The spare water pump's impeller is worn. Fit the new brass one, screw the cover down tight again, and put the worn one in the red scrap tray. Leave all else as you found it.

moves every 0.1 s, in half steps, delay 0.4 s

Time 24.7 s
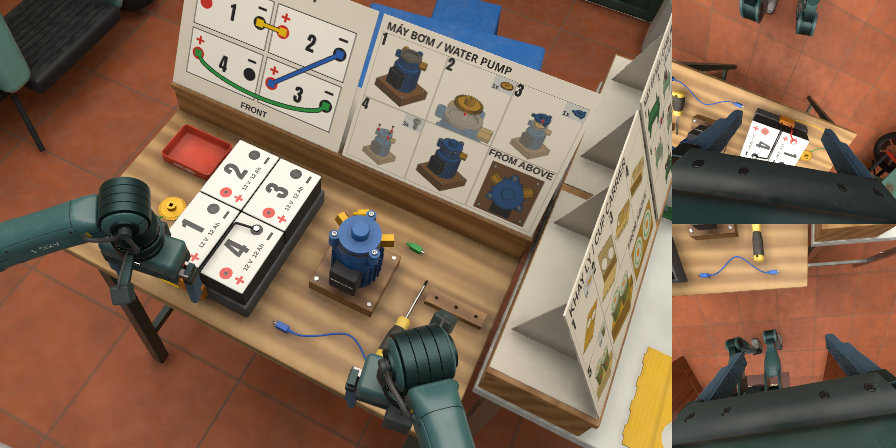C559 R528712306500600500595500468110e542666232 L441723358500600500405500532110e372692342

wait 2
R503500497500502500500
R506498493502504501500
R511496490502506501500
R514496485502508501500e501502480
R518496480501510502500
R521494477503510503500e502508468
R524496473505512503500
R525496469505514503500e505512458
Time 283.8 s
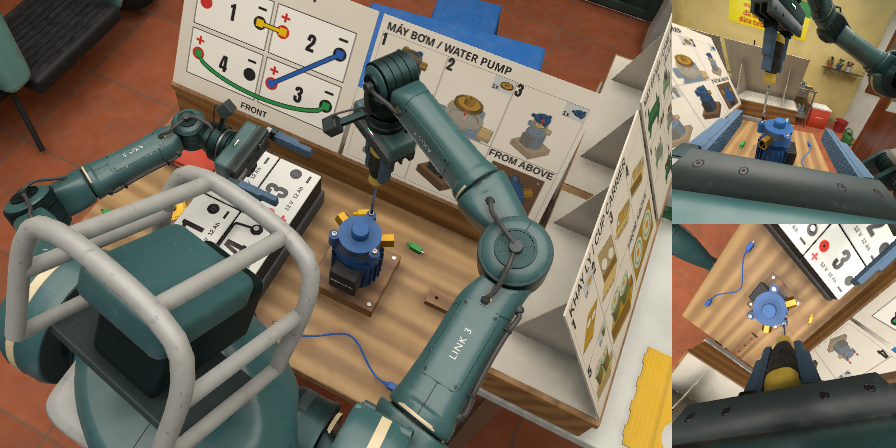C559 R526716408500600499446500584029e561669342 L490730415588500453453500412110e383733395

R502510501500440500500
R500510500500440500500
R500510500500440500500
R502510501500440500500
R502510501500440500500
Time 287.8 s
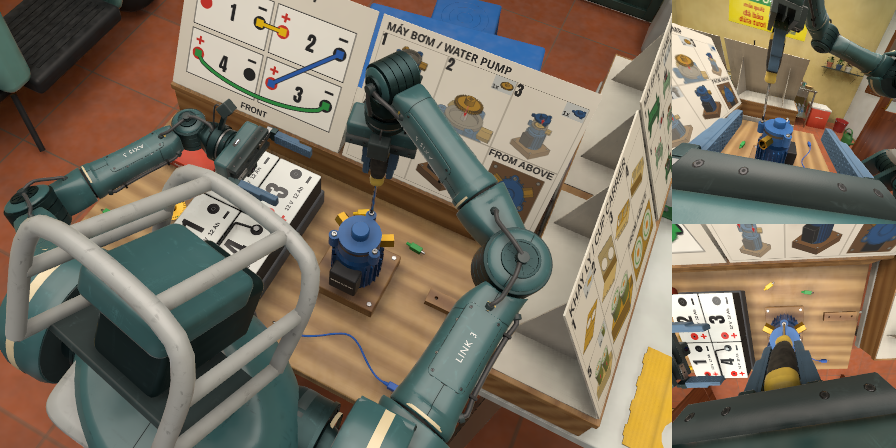C559 R526716408500600501596501471029e563678344 L491730415588500453453500412110e383733395

hold
hold
hold
hold
hold
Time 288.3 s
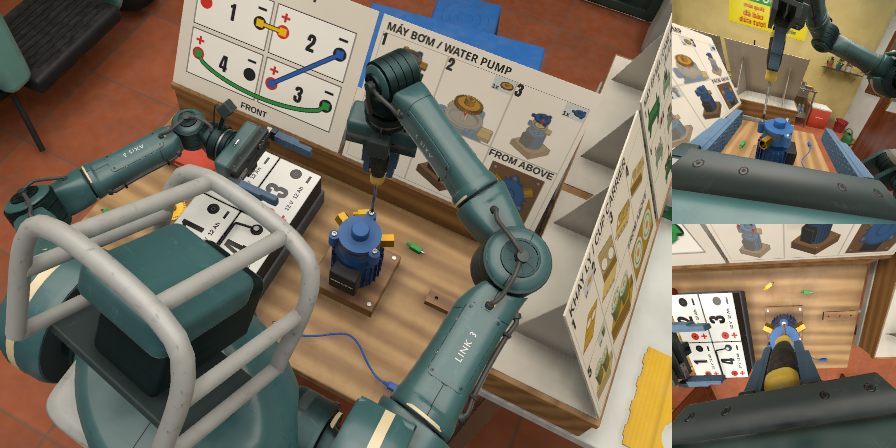C559 R526715408500600501596500470029e562678344 L491730415588500453453500412110e383732395

hold
R500500500500520500500
R500500500500554500500
R500498500500578500500
R500498500500584500500
R500500500500586500500
R500500500500586500500
R498500499500586500500
R498500499500586500500
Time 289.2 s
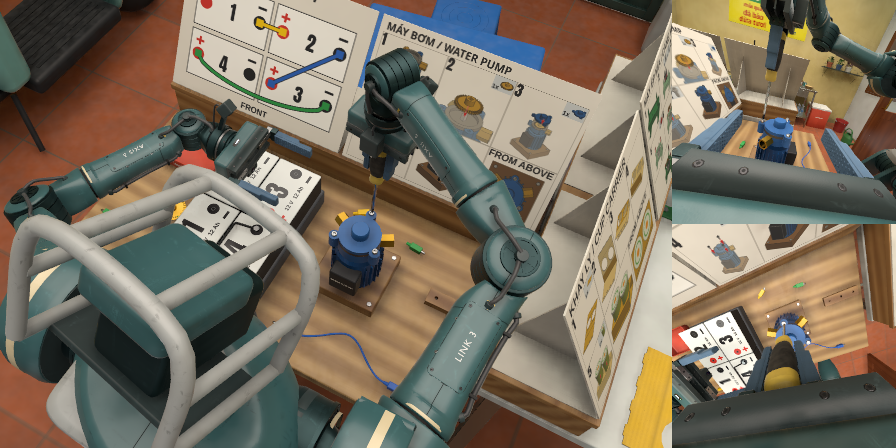C559 R526715408500600501576500434029e562677344 L491730415588500453453500412110e383732395

R502500499499588502500
R502498499499588502500
R500500500500588500500
R500500500500586500500
R500500500500586500500
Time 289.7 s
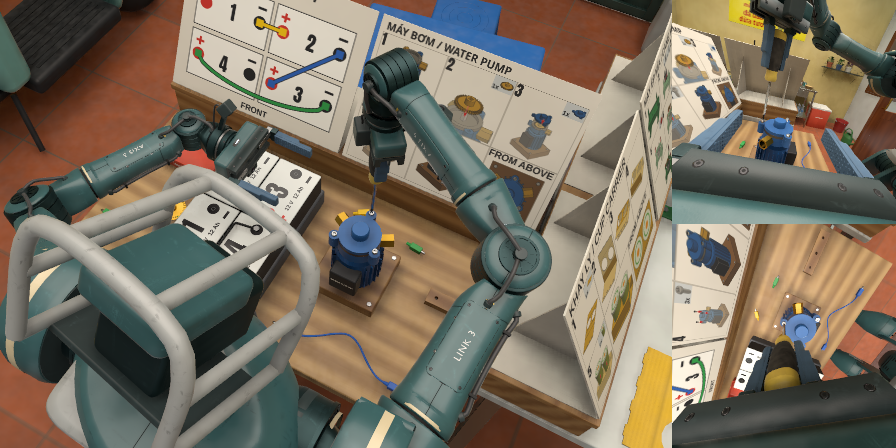C559 R526715408500600500498500400029e562676344 L490730415588500453453500412110e383733395

R500498500500588500500
R500498500500588500500
R500500500500586500500
R499500502498586499500
R499500502498586499500
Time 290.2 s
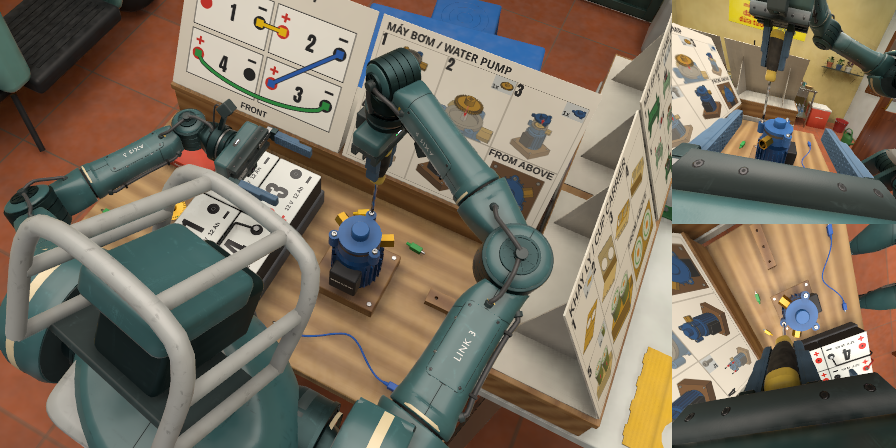C559 R526715408500600500432500427029e562675343 L491730415588500453453500412110e383733395

R500500500500586500500e499486496
R501500498500588500500
R501498498500568500500
R500500500500534500500
hold
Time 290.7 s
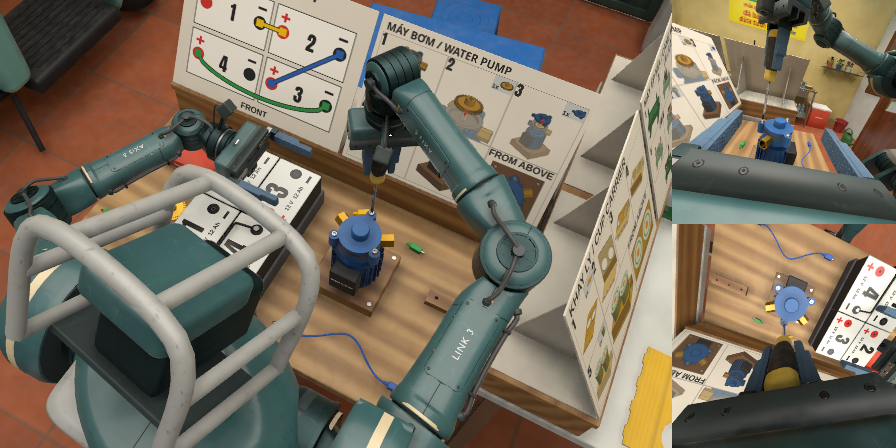C559 R526715408500600499400500498029e561674343 L491730415588500453453500412110e383733395

hold
hold
R500498500
hold
hold
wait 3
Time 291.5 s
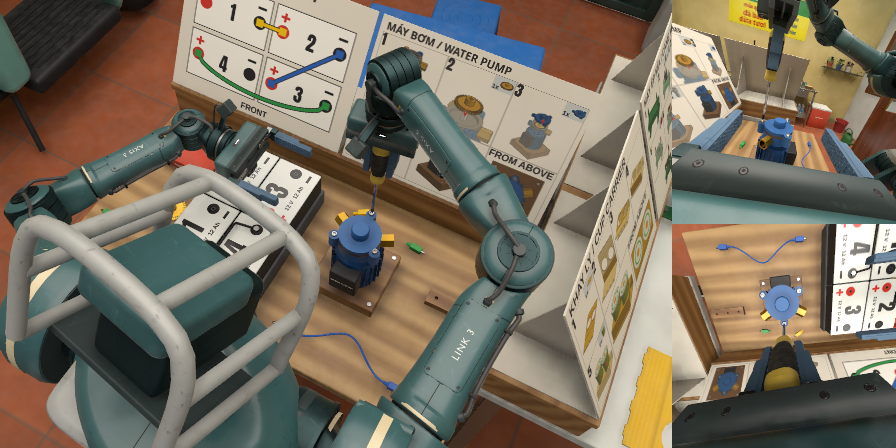C559 R526715408499600499407500536029e561672343 L491730415588500453453500412110e383733395

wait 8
R499502502
R499504502
R500506500
R500504500
R500504500
R500506500
R500508500
hold
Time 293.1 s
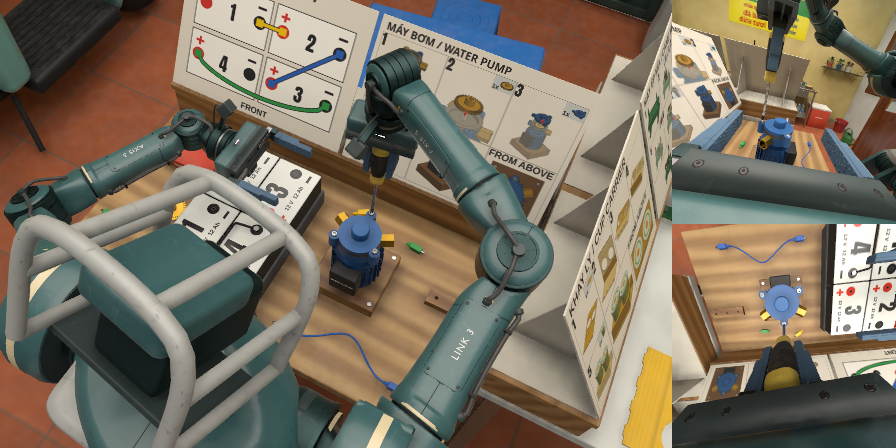C559 R526716408499600499407500536029e561672343 L491730415588500453453500412110e383733395

hold
R500506500
hold
hold
hold
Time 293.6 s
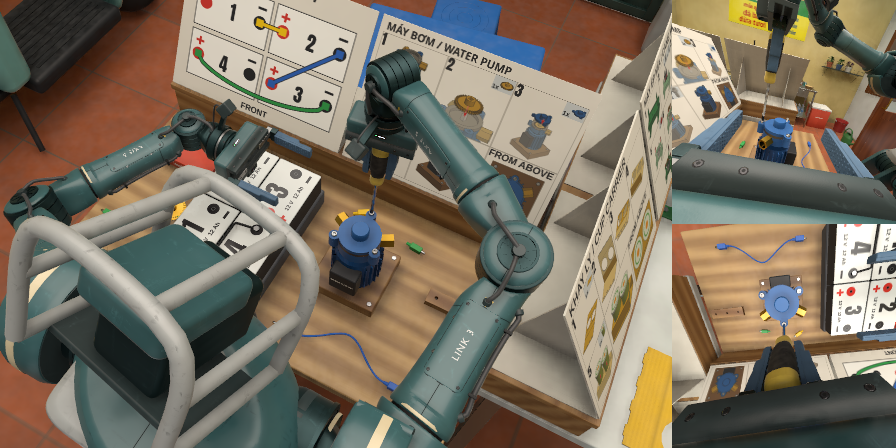C559 R526716408499600499407500536029e562672343 L490730415588500453453500412110e383733395

R500508500
hold
R500508500
R500510500500488500500
R500510500500468500500
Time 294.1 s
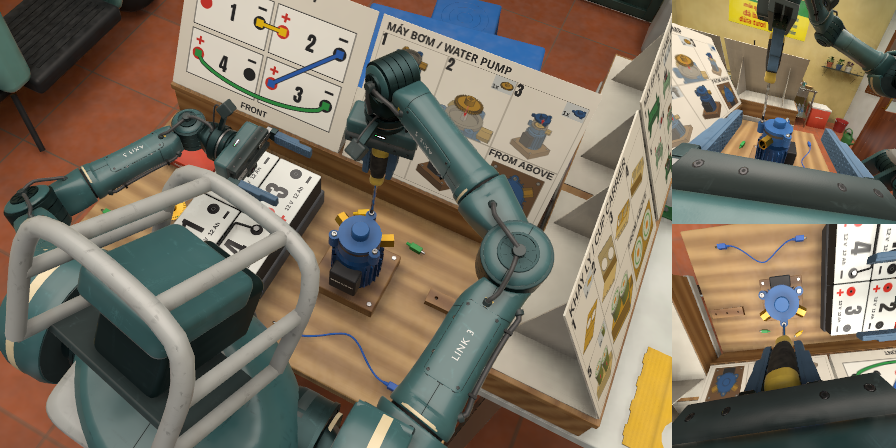C559 R526716408500600499407500536029e562672343 L490730415588500453453500412110e383733395

R500510500500452500500
R500510500500446500500
R500510500500444500500
R499510502498444499500
R501510502498446501500
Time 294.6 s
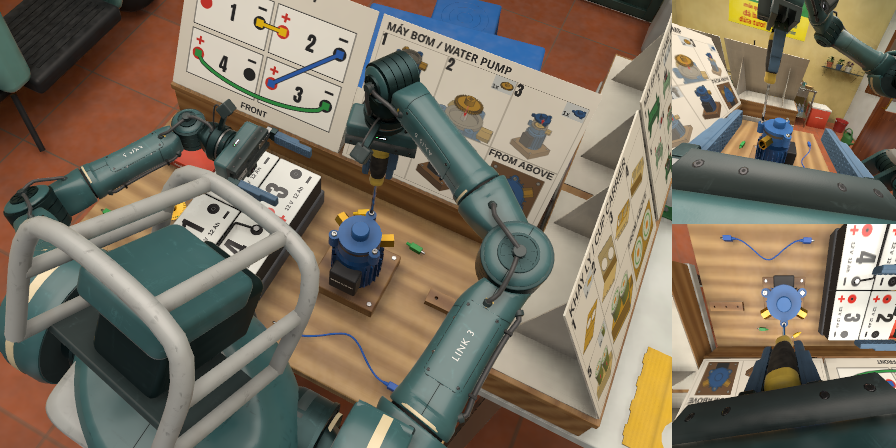C559 R526716408500600500402500521029e562672343 L490730415588500453453500412110e383733395

R504510501499446502500
R500510500500444500500
R500510500500444500500
R500510500500444500500
R500510500500444500500
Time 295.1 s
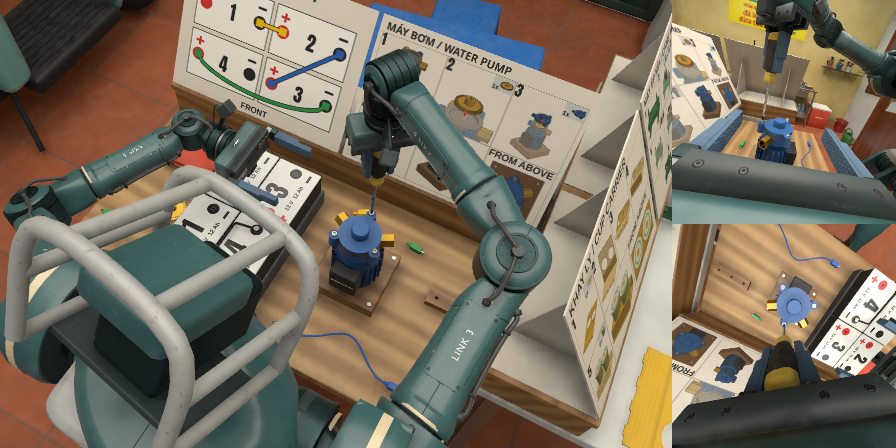C559 R526716408500600499404500472029e561674343 L490730415588500453453500412110e383733395

R500510500500444500500
R500510500500446500500
R501510498500446500500
R499510502498444499500
R501510502498444501500
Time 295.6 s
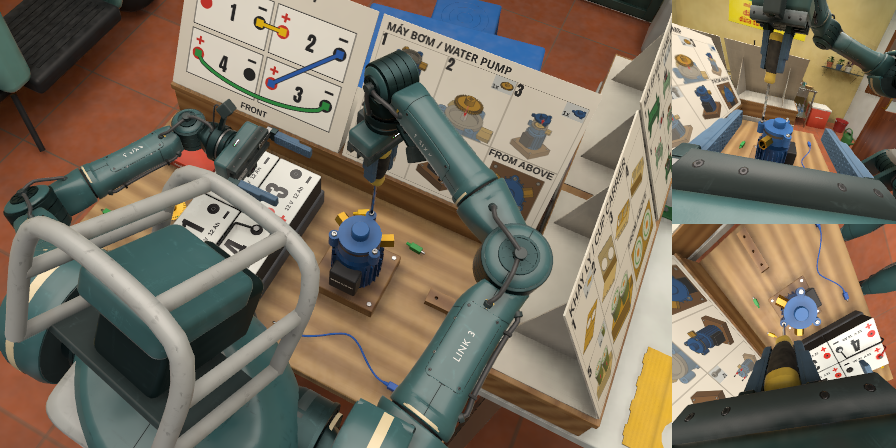C559 R526716408501600500430500429029e562675343 L490730415588500453453500412110e383733395

R501510502498444501500
R501510498500446500500
R500510500500446500500
R501510498500444500500
R499510502498444499500
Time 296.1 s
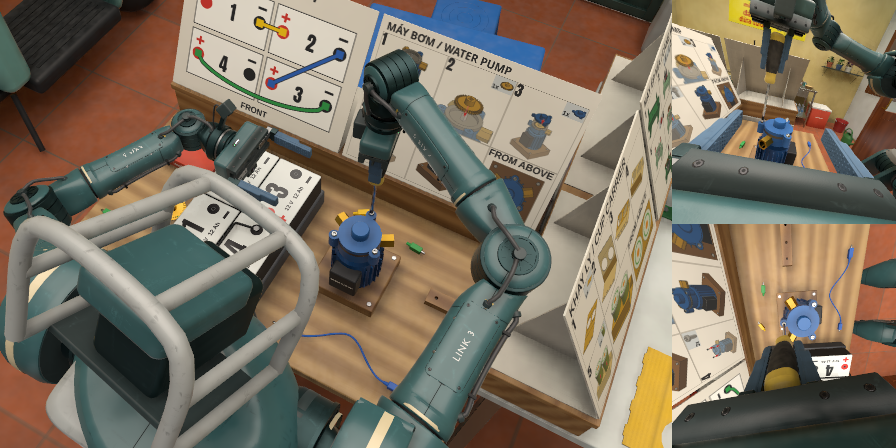C559 R526716408501600500472500404029e562676344 L490730415588500453453500412110e383733395

R499510502498444499500
R501510502498444501500
R502510499499444502500
R501510498500446500500
R501510498500446500500
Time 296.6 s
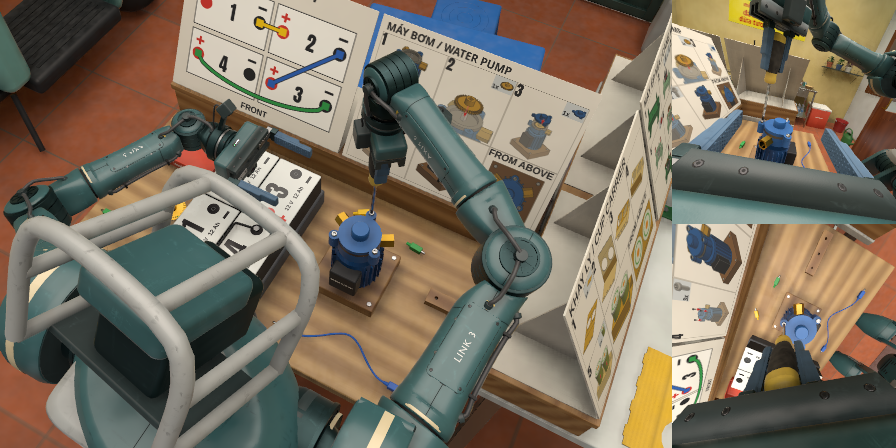C559 R526716408501600500527500404029e562677344 L490730415588500453453500412110e383733395

R499510502498444499500
R500510500498444499500
R501510498500446500500
R501510498500446500500
R501510502498444501500
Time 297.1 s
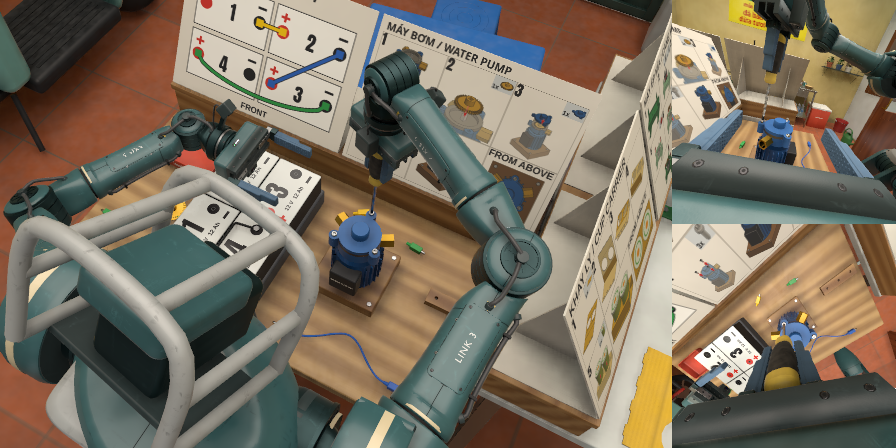C559 R526716408500600501566501425029e563678344 L490730415588500453453500412110e383733395

R500504500498458499500
R500500500498484499500
R501498498500502500500
R501498498500508500500
R501498498500506500500
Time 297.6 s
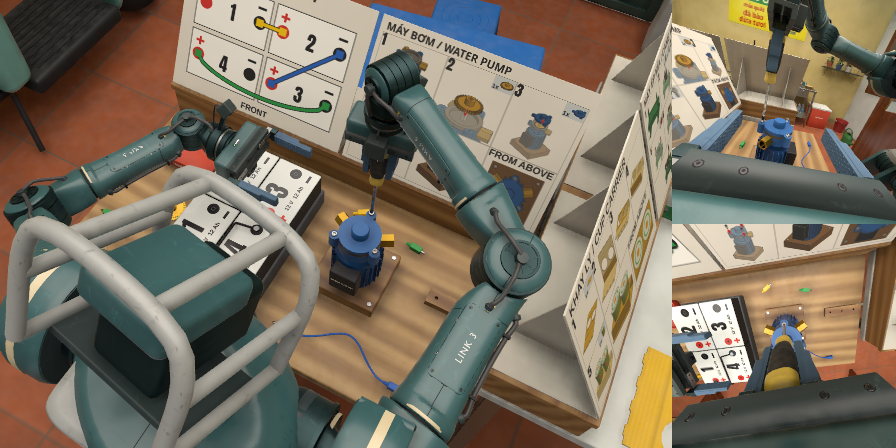C559 R526716408500600501594501465029e562679344 L490730415588500453453500412110e383733395

R499496502498504499500
R499494502
R500494500
R500496500
hold
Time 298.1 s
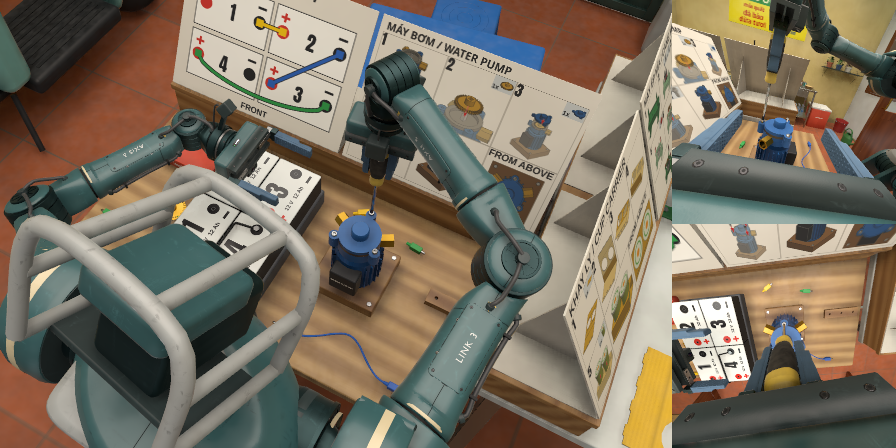C559 R526716408500600501593501464029e562679344 L491730415588500453453500412110e383733395

hold
hold
hold
hold
hold
hold
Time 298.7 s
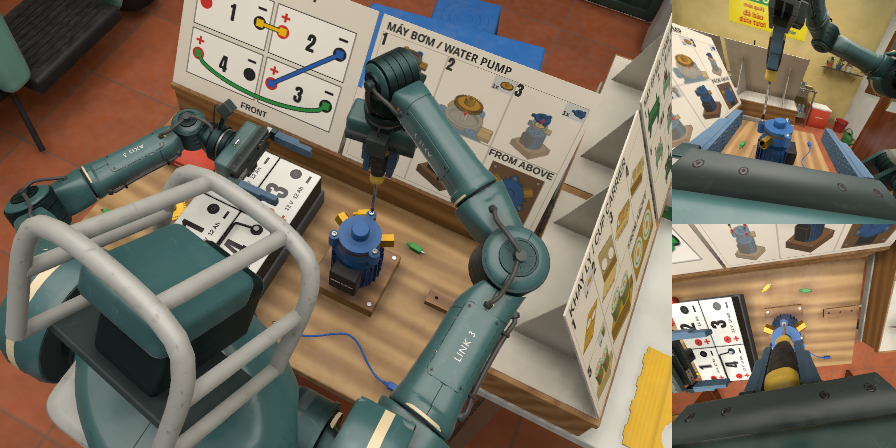C559 R526715408500600501593500464029e562678344 L491730415588500453453500412110e383733395

R500498500500520500500e502486494
R500498500500554500500e500476492
R500498500500578500500
R500500500500586500500
R500500500500586500500
R500500500500586500500
R500500500500586500500
R500498500500586500500
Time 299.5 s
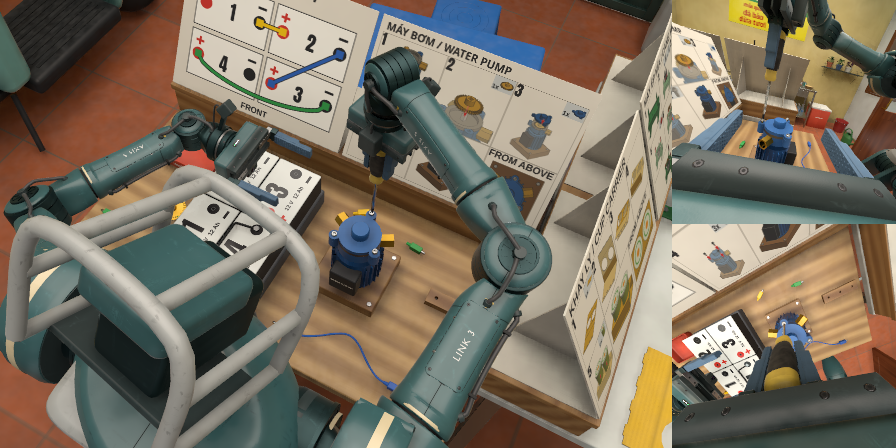C559 R526715408500600500565500424029e562675344 L491730415588500453453500412110e383733395

R500498500500586500500
R500498500500588500500
R500500500500588500500
R502500501500586500500
R502500501500588500500e499486496
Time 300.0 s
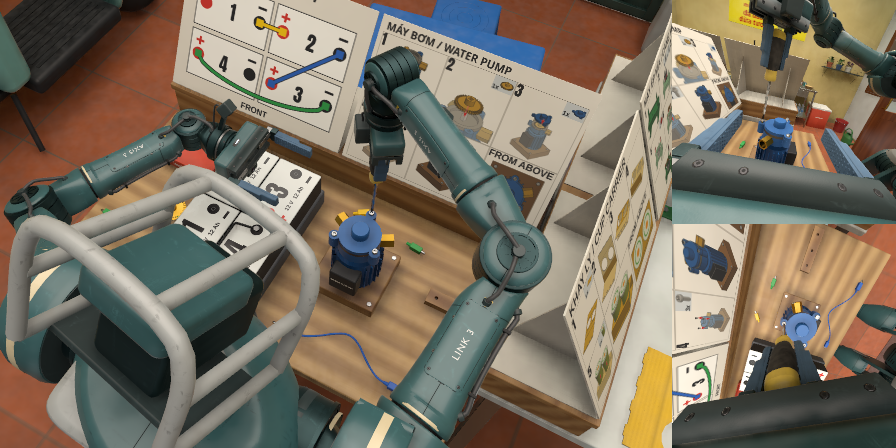C559 R526715408501600500499500400029e561674343 L491730415588500453453500412110e383733395

R500500500500588500500
R501500498500586500500
R500500500500586500500
R500498500500588500500
R500498500500586500500
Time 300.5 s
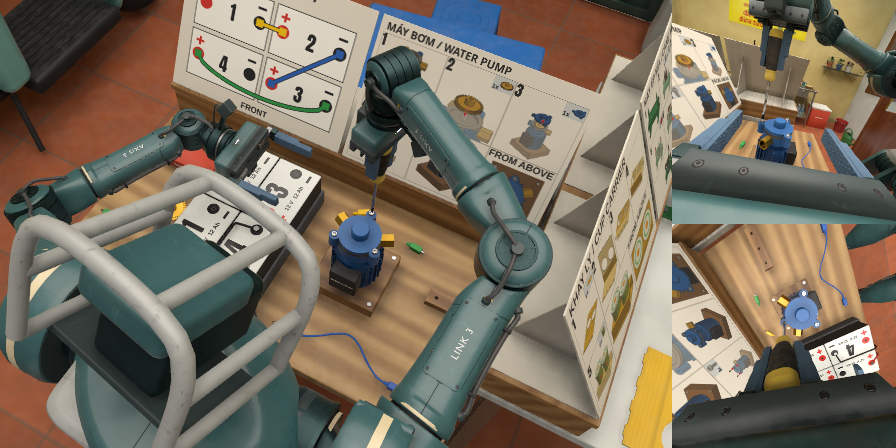C559 R526715408500600499427500432029e561671343 L491730415588500453453500412110e383733395

R501500498500586500500
R501500498500586500500
R500500500500568500500
R500500500500534500500
hold
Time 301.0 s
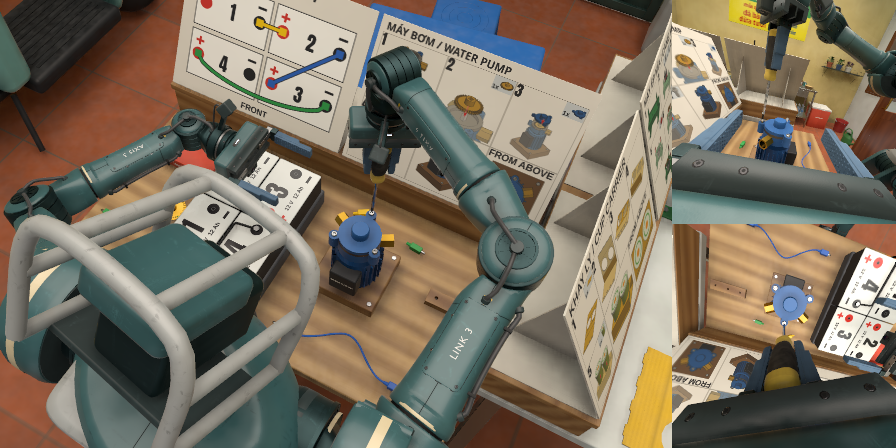C559 R527715408500600499400500505029e561669342 L490730415588500453453500412110e383733395

hold
hold
hold
hold
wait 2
R498500499
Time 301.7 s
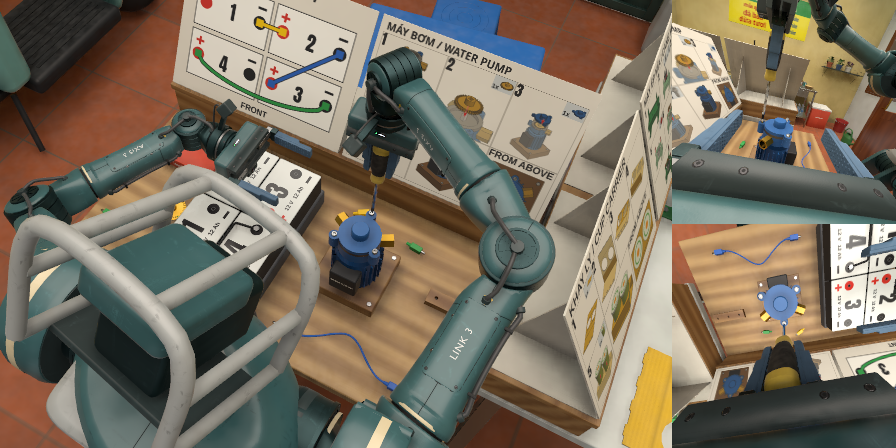C559 R526715408499600500409500543029e561668341 L491730415588500453453500412110e383733395

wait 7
R501502498
R501504498
R500506500
R500506500
R500506500
R502508501
hold
R502506501
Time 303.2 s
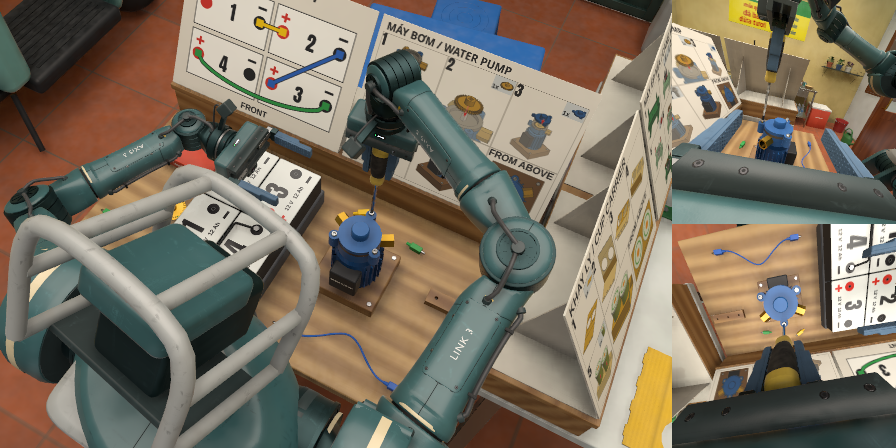C559 R526716408499600500409499542029e561668341 L491730415588500453453500412110e383733395

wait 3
R500506500
hold
R500508500
hold
R501510502498488499500
R501510502498468499500
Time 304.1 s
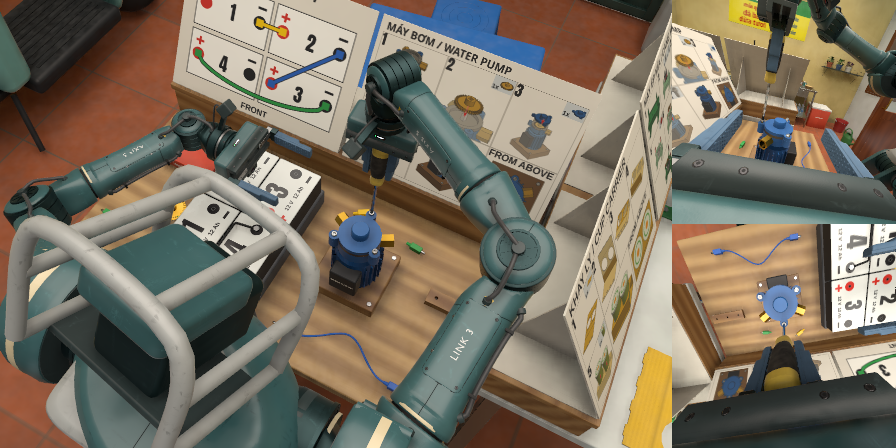C559 R526716408499600500409499542029e561668341 L490730415588500453453500412110e383733395

R502510501500452500500
R502510501500446500500
R502510501500444500500
R502510501500444500500
R498508499501444498500
R498510499501444498500
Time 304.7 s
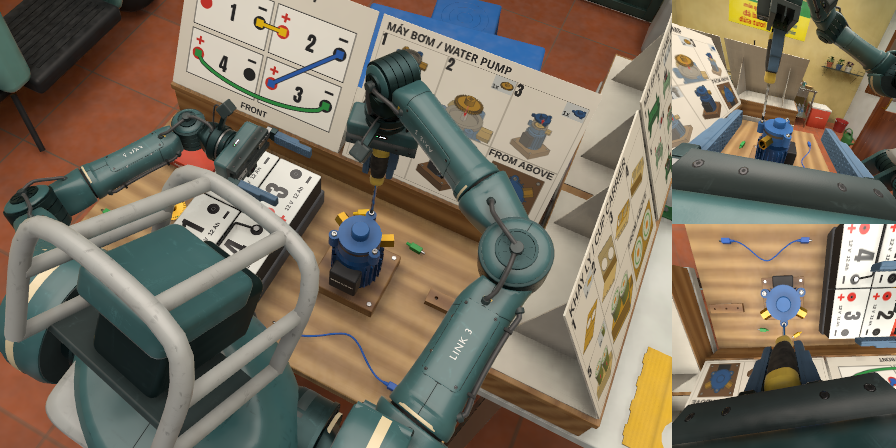C559 R526716408499600500403500524029e561669342 L490730415588500453453500412110e383733395

R501510502498444499500
R503510503498446501500
R502510501500446500500
R500510500500444500500
R502508501500444500500
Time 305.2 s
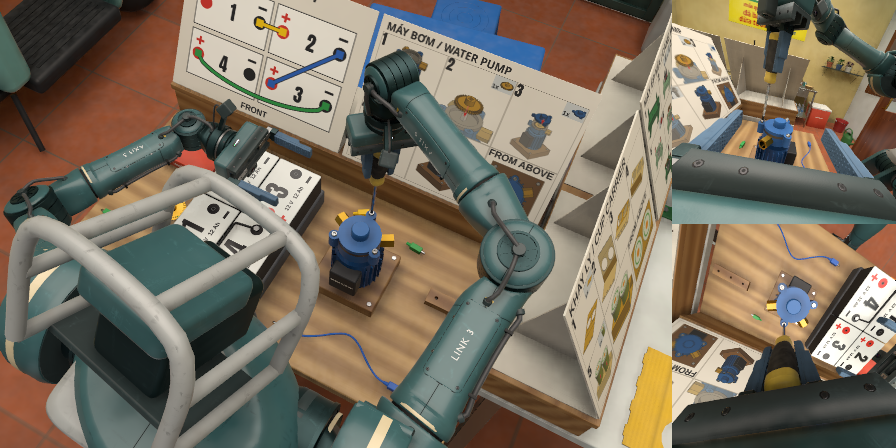C559 R526716408501600500404501473029e562671342 L490730415588500453453500412110e383733395

R502508501500444500500
R500510500500446500500
R502510501500446500500
R499510502498444499500
R499510502498444499500
